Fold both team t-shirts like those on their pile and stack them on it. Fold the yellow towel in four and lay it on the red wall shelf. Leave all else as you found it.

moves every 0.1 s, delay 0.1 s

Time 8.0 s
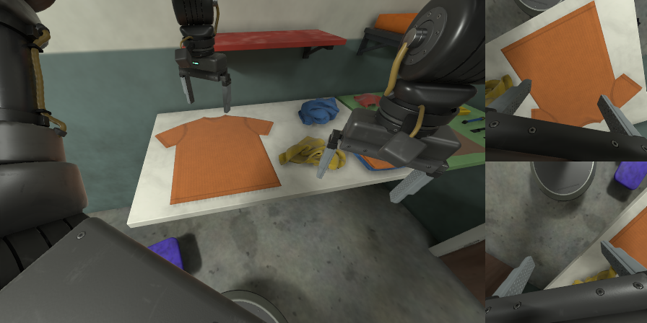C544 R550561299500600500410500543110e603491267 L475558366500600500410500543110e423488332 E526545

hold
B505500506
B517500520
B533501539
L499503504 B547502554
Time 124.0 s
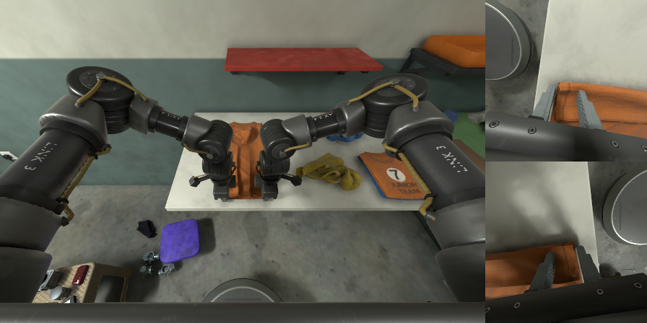C548 R520643337499599512501512401036e574546332 L482643337500599512499488599036e430543332 E500549

R501505500500500500494 L500505500500500500494e502501500
L500502501
R501500501500500500488 L500500501500500500494
R501500503 L499500502
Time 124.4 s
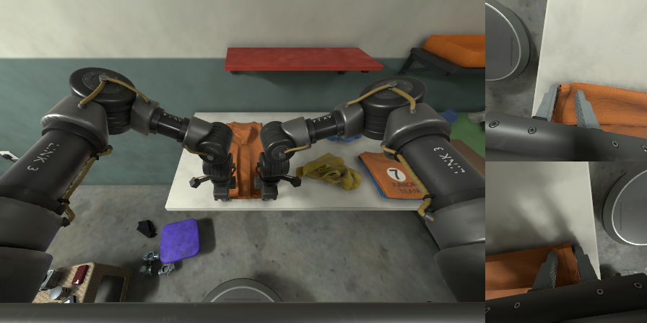C548 R520645338499599512501512401025e574548332 L482645337500599512499488599024e431544332 E500549

R500499504500500500494 L499500503500500500494
R500499504 L500500504
R500499503500500500493 L500500504500500500494
R500500503 L500500504
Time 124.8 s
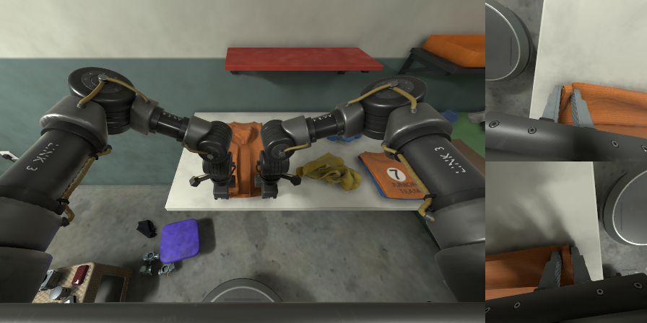C548 R520644339499599512501512401012e574547332 L482644338500599512499488599013e430544332 E500549

R500499504500500500496 L500500504500500500496
R500499504 L500499504
R500499504 L500499504
R500500503 L500499504
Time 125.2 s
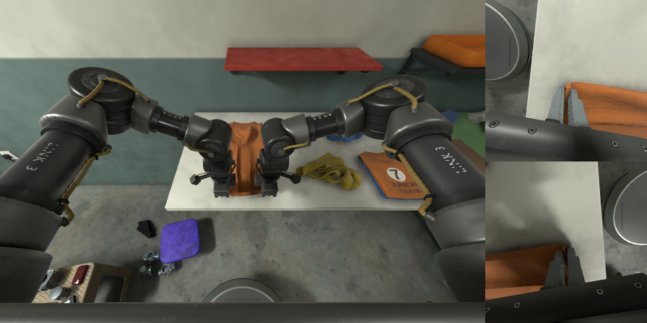C548 R520644340499599512501512401007e575547331 L482644340500599512499488599008e430544332 E500549

L500500503
R500500501
hold
hold
hold
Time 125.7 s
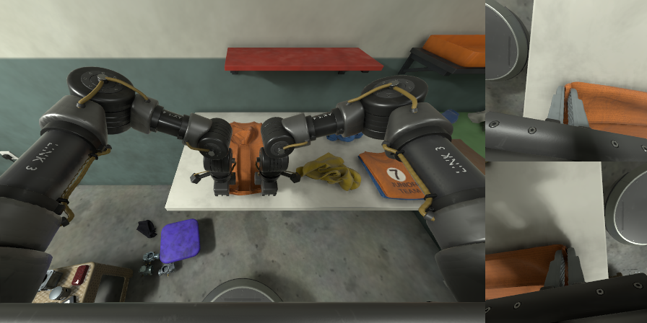C548 R520644341499599512501512401007e574547332 L482644341500599512499488599008e430543332 E500549

R500497499e497494500 L500497499
R500493499 L499493499
R500489497 L499489497
R500486496 L498487496500500500495
R500484496 L500485496
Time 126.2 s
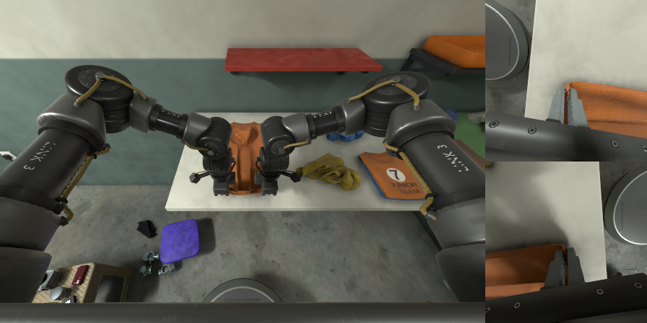C548 R520642340499599512501512401007e574545331 L482643340500599512499488599007e430542332 E500549

R500485497 L500485497
R500489497 L501489497
R499492498 L500492498
L500495499
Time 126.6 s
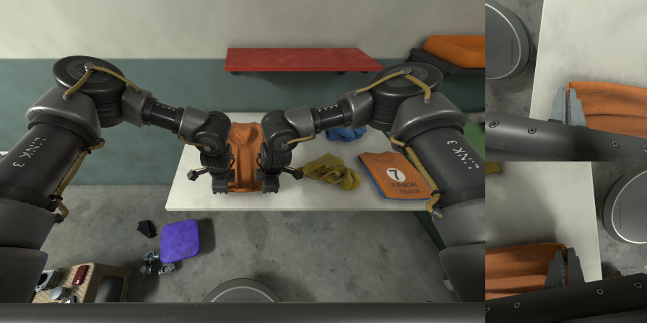C548 R520637339499599512501512401007e575541331 L482637339500599512499488599004e429538331 E500549

R500498499
hold
hold
R500500500
